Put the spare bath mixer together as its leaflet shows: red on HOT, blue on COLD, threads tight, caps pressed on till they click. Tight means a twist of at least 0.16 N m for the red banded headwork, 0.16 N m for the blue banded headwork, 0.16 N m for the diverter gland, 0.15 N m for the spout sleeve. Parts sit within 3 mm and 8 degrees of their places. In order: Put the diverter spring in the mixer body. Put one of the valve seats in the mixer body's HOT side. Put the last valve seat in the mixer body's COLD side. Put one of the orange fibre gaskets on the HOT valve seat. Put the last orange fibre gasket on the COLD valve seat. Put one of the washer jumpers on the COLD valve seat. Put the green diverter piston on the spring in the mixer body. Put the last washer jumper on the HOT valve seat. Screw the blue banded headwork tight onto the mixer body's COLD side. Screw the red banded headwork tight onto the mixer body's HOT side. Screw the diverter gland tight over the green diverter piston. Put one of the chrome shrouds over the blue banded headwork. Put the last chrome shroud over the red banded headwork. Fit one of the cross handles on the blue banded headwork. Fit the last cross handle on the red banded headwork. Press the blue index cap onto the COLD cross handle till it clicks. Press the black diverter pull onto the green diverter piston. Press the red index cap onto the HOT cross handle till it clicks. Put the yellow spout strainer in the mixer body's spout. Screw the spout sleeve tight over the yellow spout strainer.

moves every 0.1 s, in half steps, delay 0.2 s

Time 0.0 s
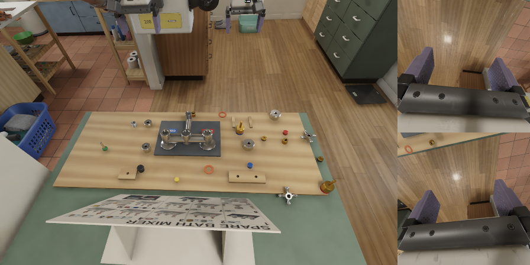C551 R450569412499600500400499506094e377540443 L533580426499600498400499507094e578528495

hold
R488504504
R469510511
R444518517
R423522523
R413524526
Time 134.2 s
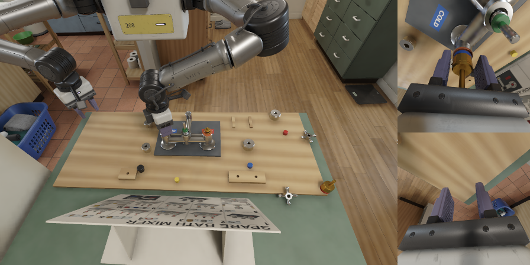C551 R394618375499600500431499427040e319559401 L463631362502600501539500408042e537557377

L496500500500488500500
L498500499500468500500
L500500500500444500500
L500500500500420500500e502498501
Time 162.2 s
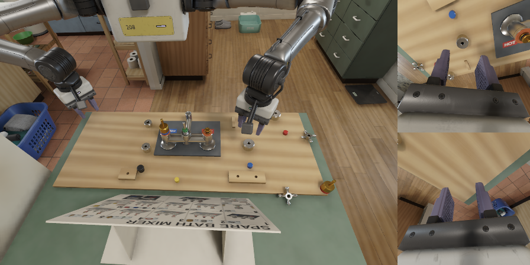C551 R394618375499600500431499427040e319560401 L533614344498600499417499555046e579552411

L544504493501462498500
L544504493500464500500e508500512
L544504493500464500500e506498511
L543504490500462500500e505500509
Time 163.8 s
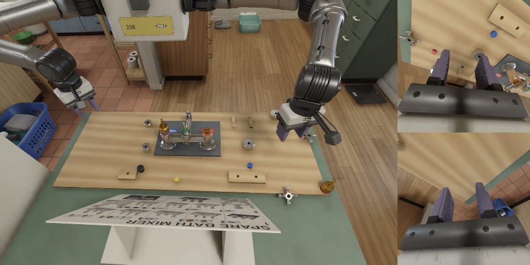C551 R394618375499600500431499427040e319560401 L561618339499600499403499477046e583555417

L544508493500462500500e499498497
L543510490501464498500
L541508489501464498500
L541512491500464500500
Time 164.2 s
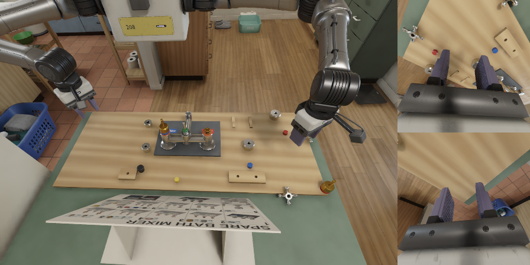C551 R394618375499600500431499427040e319560401 L572620338500600498413499451046e583556417

L541512491500464500500
L542512492500462500500
L542514492498462499500
L543516490498464499500
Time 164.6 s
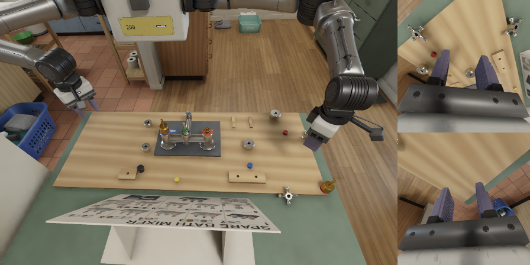C551 R394618375499600500431499427040e319560401 L581622336501600499429500429046e582557416

L541518489500464500500
L539520490501464498500
L534524492501464498500
L523526497500470500500e490508487
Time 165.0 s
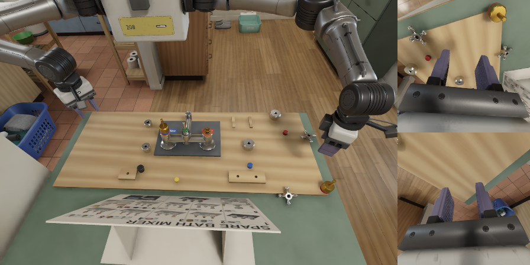C551 R394618375499600500431499427040e319560401 L590626334501600499452499412046e581559413

L514524497500480500500e493504491
L505514498498490499500
hold
hold
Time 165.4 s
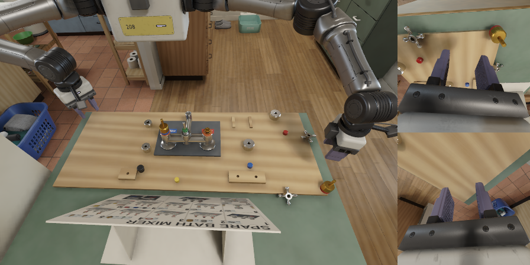C551 R394618375499600500431499427040e319559401 L594631334501600499470500405046e579561410

hold
hold
B509500500
B524500500
L501496492500500500500 B538499500
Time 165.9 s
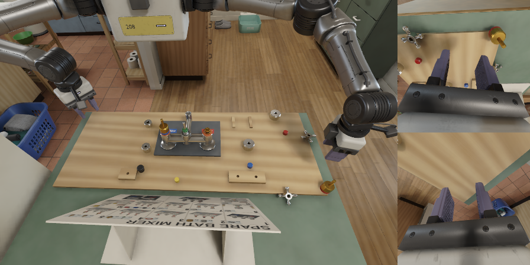C551 R394618375499600500431499427040e319559401 L594631334502600499470499404046e579561410

L499494487 B542499500
B535500500
B518500500
hold
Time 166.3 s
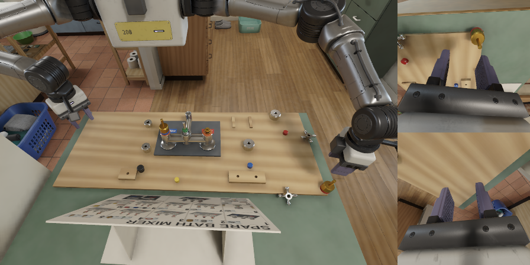C551 R393618361499600499431499427040e319559387 L593631319501600499470499405046e578561397

hold
hold
hold
hold
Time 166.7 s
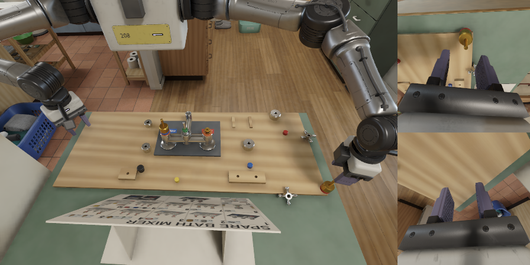C551 R393618357499600500431500427040e319559382 L593631316502600499470500404046e578561392

hold
L500510500
L501520498
L500530496500498500500
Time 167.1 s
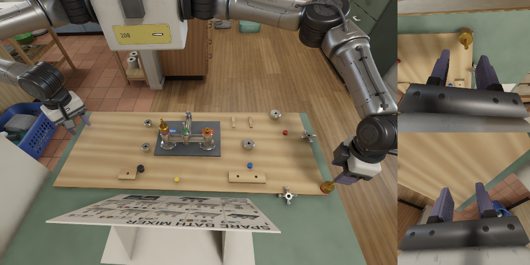C551 R393618357499600500431499427040e319559383 L593631316502600499470500404046e578561392

L500536496
L500544496
L501548498
L499548497
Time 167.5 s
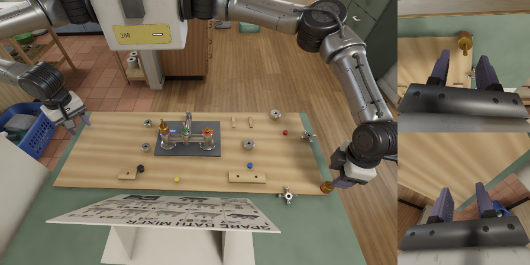C551 R393618357499600500431499427040e318559383 L593637315501600499471500404046e577564390

L499546497
L499538497
L500530500
L500520500
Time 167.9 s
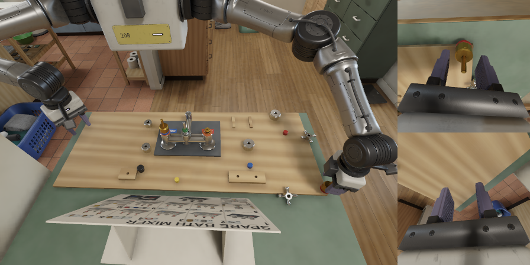C551 R393618357499600500431499427040e319559383 L593647314502600499471500404046e574570387

L500514500
hold
hold
hold
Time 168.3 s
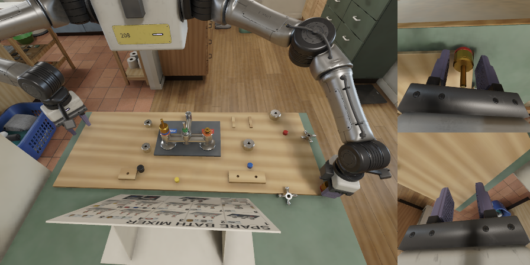C551 R393618357499600500431499427040e319559383 L593652314502600499471500404046e573573386

hold
L502500501500498500495
L504502502
L502502501500500500500
L500500500
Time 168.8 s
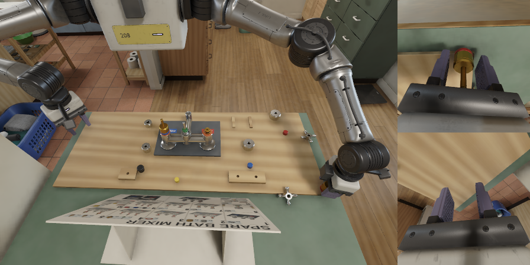C551 R393618357499600500431499427040e318559383 L593652314502600499472500404046e573573386

hold
L500500500500500500495
hold
L500500500500500500495
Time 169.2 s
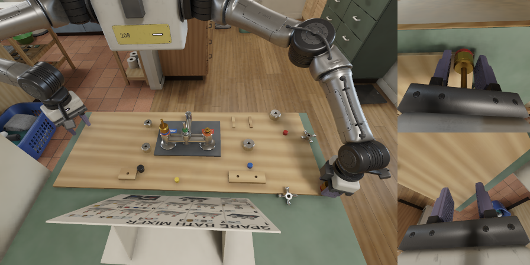C551 R393618357499600500431499427040e318559383 L594653314502600499472500404037e573573386

hold
L500500500500500500495
hold
hold
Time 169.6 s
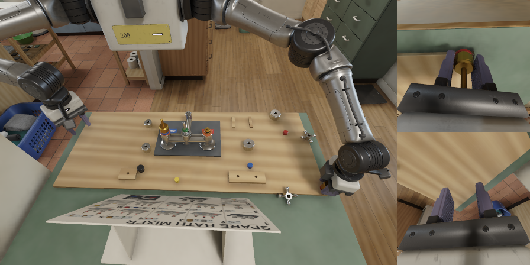C551 R393618357499600500431499427040e318559383 L594653314502600499472500404032e573573386

L500494500
L502488501
L502478501
L502470501e508478506
L500462500e508472506
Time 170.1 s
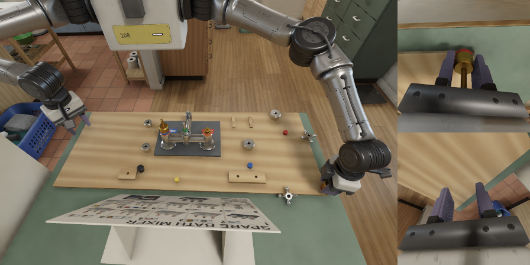C551 R393618357499600500431499427040e318559383 L594651315502600499472500404031e573573386

L496454500
L485448505
L476444512
L460442518
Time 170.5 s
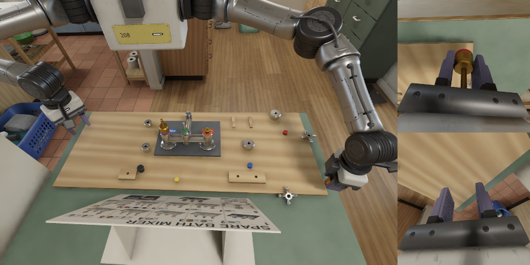C551 R393618357499600500431499427040e318559383 L593642315502600499472499404031e575567388

L448444521
L442454525
L438464528
L437470532e514480528
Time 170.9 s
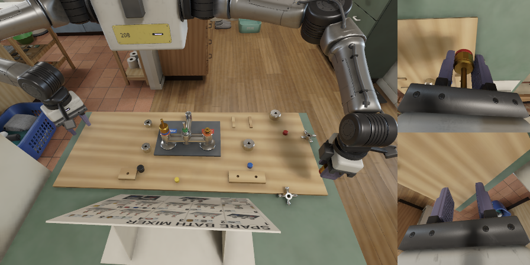C551 R393618357499600500431500427040e318559383 L584630319502600499472499404031e580560396

L436474534502498501500
L436476534
L434476533
L432480532499498502500
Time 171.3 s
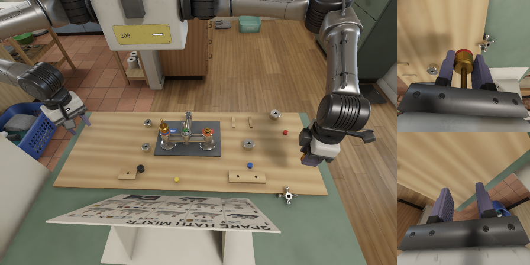C551 R393618357499600500431500427040e318559383 L570624326502600499473500404031e584556402

L430484533
L430486533
L430486533502498501500e498486499
L430488533
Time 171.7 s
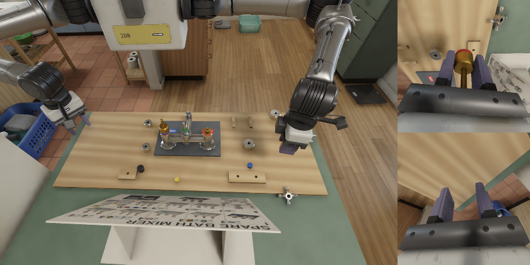C551 R393618357499600500431500427040e318559383 L555620333502600498473499404031e586556406

L430490533
L431494536
L428496537500498500500
L429496535
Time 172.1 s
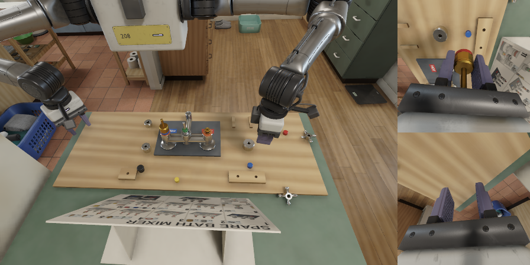C551 R393618357499600500431499427040e318560383 L540617341502600499474500403031e585554405

L430498533
L430502533
L429504535e480490466
L430508533e477490462
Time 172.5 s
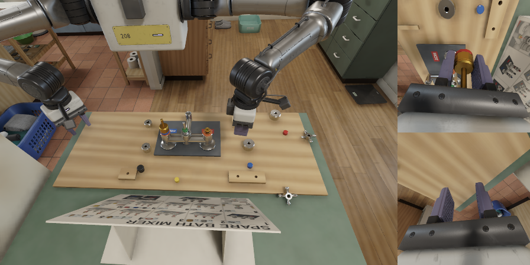C551 R393618357499600500431499427040e318560383 L524617348502600499475499403031e583553401

L432512532500498500500e475494461
L439516531e473500461
L446514525e472500462
L456520516e475504466
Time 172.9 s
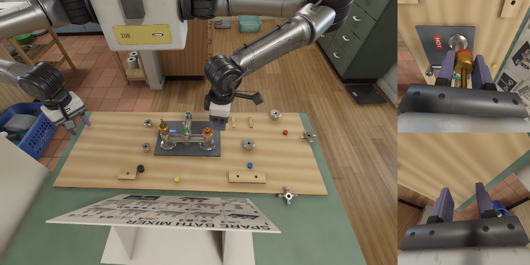C551 R393619357499600500431499427040e319560383 L509619356502600499476499403031e578552393

L469526511e482510475
L484526508e489510485
L496526505e498512495
L500516500e499506497
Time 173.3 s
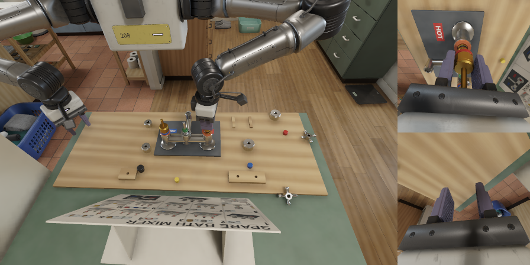C551 R393618357499600500431499427040e319559383 L501624359502600499476500403031e573552386

L500510500
L500504500
hold
hold
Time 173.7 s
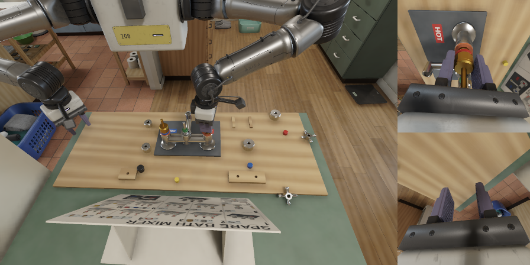C551 R393618357499600500431499427040e318560383 L501628360502600499476499403031e572554384

hold
L500500500
L500504500
L500506500
L499506497
L499506497
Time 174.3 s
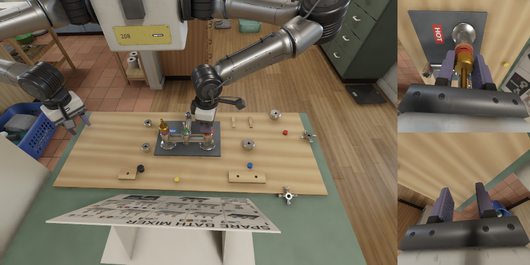C551 R393618357499600500431499427040e318560383 L501628360502600499476499403031e572555384

L500508500
hold
L502506501
hold
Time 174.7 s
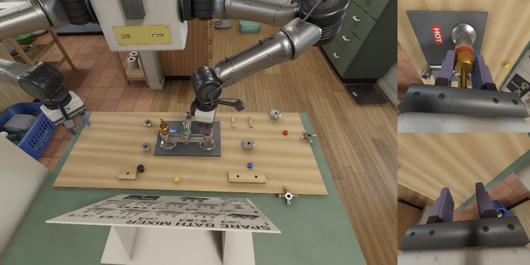C551 R393618357499600500431499427040e318560383 L501629360502600499476500403031e571555384

hold
L500506500500518500500
L500506500500542500500
L500506500500566500500e499496497
L500506500500582500500e499492497
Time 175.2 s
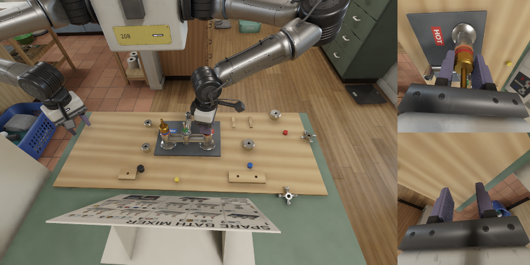C551 R393618357499600500431499427040e318560383 L501629359502600499467500406031e571555384

L500506500500590500500e497494497
L500506500500592500500e496498498
L500506500502594501500e497494497
L500508500500594500500e497496497
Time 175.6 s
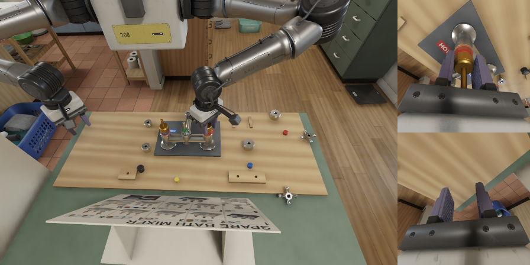C551 R393618357499600500431500427040e319559383 L501630358501600498419500441031e571554383

L500508500500594500500e495494496
L500506500500592500500e496496498
L500508500500592500500e497496497
L501508498500594500500e497496497
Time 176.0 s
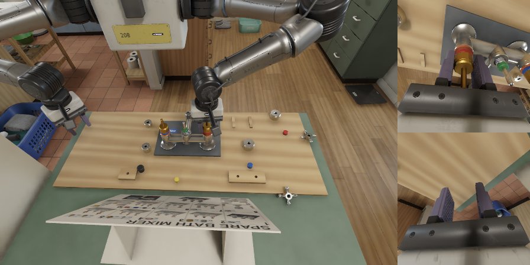C551 R393619357499600500431500427040e319559383 L500630357499600498400500507031e570552383

L501508498500594500500e495496496
L500506500500592500500e496496498
L500506500500592500500e498504499
L500506500500594500500e504518502
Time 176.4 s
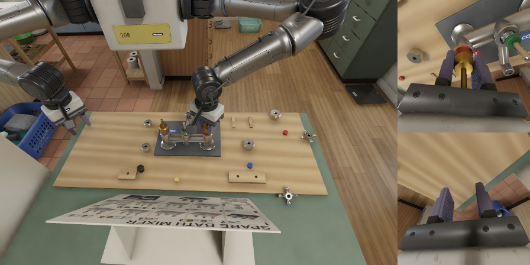C551 R393618357499600500431500427040e319559383 L499630357498600499427499568031e570551383

L500506500500594500500
L500506500500592500500
L500506500500592500500
L500506500500594500500
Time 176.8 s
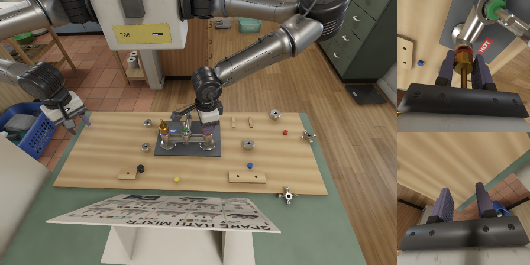C551 R393618357499600500431499427040e318559383 L498630358498600500487499599031e570552383

L500506500500594500500e495492496
L500506500500592500500e493490495
L500506500500592500500e498502499
L500506500500594500500e506516502
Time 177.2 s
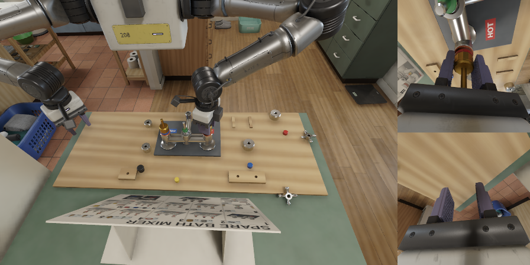C551 R393618357499600500431499427040e319559383 L497630359499600502553499585031e570551383

L500506500500592500500e504514502
L500504500500592500500e498502499
L500504500500594500500e498500499
L500504500500594500500e497494497
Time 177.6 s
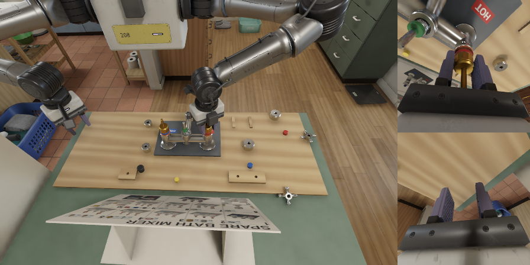C551 R393618357499600500431499427040e318559383 L498630360500600502595499532031e570552383

L500504500500594500500e497492497
L500504500500592500500e497494497
L500504500500592500500e497496497
L500504500500590500500e497492497
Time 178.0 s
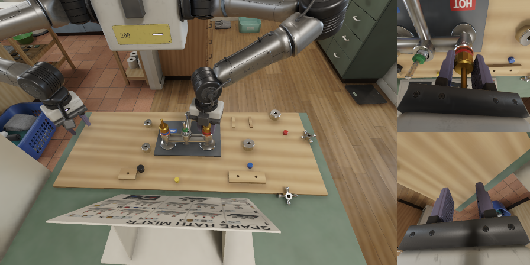C551 R393618357499600500431499427040e318559383 L499630361501600502593499464031e570551382

L500504500500574500500
L500504500500554500500
L500504500500528500500
L500504500500510500500
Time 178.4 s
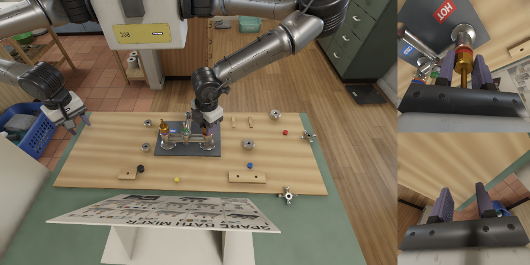C551 R393618357499600500431500427040e319559383 L500630361502600501557499418031e569549382

hold
hold
L500504500500500500515
L500504500500500500511
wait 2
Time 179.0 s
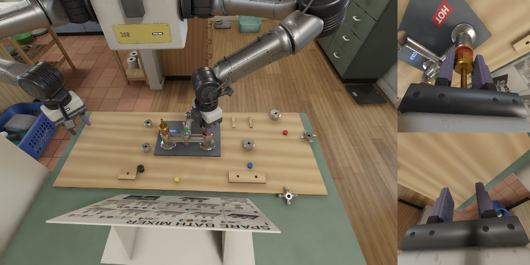C551 R393618357499600500431499427040e319559383 L500630361502600500550499413031e569549382

hold
hold
hold
hold
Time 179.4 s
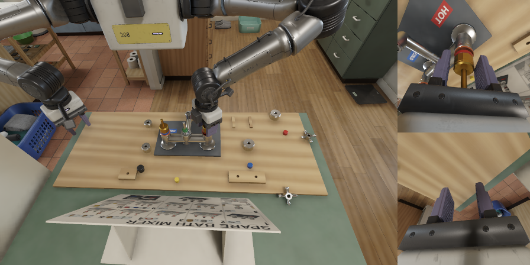C551 R393618357499600500431499427040e319559383 L500630361502600500550499413042e569549382

L498500499500496500500
L500500500500478500500
L500500500500456500500
L500500500500430500500
L500500500500410500500e503504503
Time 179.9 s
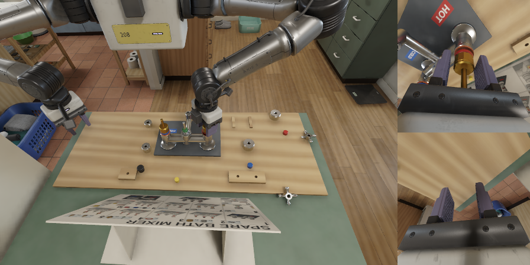C551 R393618357499600500431499427040e319559383 L499630361502600501556499417042e569550382

L500500500500402500500e503502503
L500498500500400500500e504504502
L500498500500398500500e504506502
L500502500500398500500e504506502
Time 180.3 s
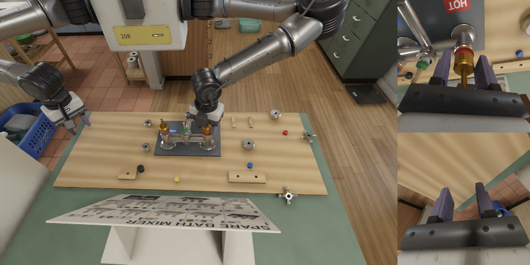C551 R393619357499600500431499427040e318560383 L498630361501600502594499465042e569551382

L500502500500400500500
L500498500500398500500
L500500500500398500500
L500502500500398500500e502504501
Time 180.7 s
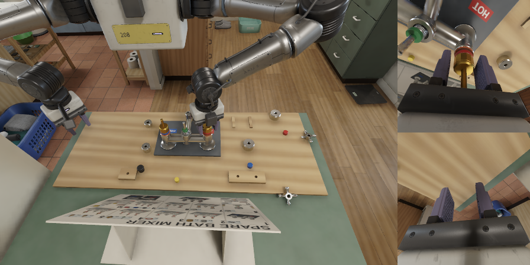C551 R393618357499600500431499427040e319559383 L497630360500600502592500539042e570552383

L500502500500400500500
L500500500500400500500
L500500500500398500500
L500500500500398500500e500502500
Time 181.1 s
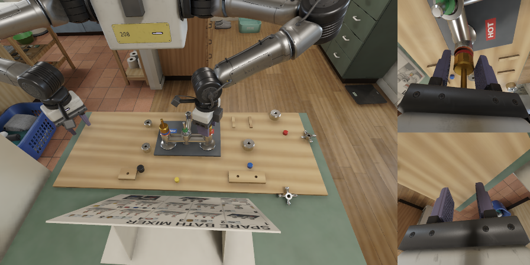C551 R393618357499600500431499427040e319559383 L497630359498600501540500592042e571554383

L500500500500398500500
L500500500500400500500
L500500500502400501500
L500500500502398501500e501508503
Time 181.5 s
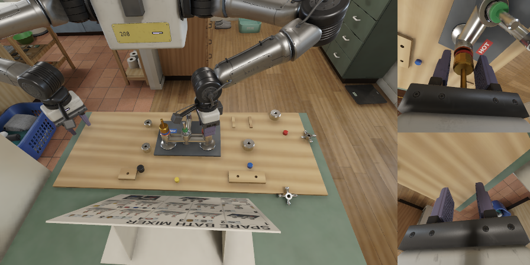C551 R393618357499600500431499427040e319559383 L498630358498600499465500594042e571556384

L500500500500398500500e500502500
L500500500500398500500e499506502
L498500499500398500500e500506500
L499504502501400498500e502514501
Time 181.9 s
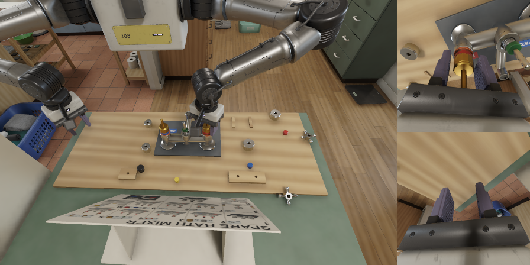C551 R393619357499600500431500427040e318559383 L499630357498600499410499544042e572558384

L500498500500400500500e500504500
L500502500500398500500
L500498500500398500500
L500502500500398500500
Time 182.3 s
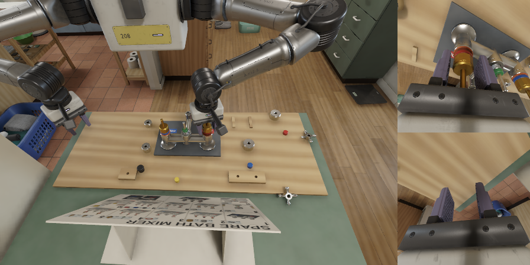C551 R393618357499600500431500427040e318559383 L500631358500600498405500470042e572559384

L499500502500400500500e504506502
L500500500500404500500e502500501
L501498498500420500500
L503498499500442500500
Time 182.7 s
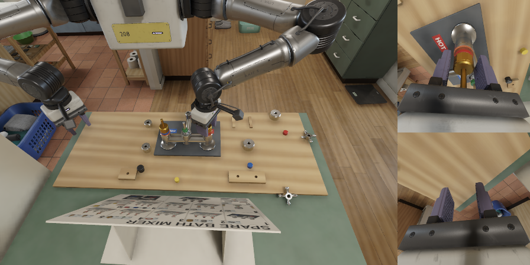C551 R393618357499600500431499427040e319559383 L500631359501600499452500412042e573561385

L502502501500468500500
hold
hold
hold
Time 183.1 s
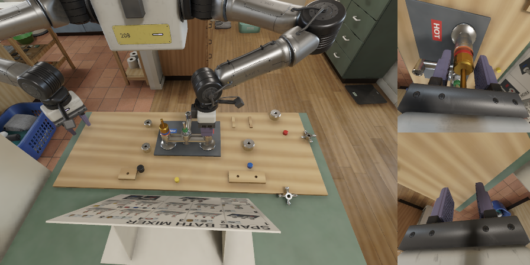C551 R393618357499600500431499427040e318559383 L501630360502600500495500400042e573562385

L500500500500500500496
hold
hold
hold
L500500500500502500496
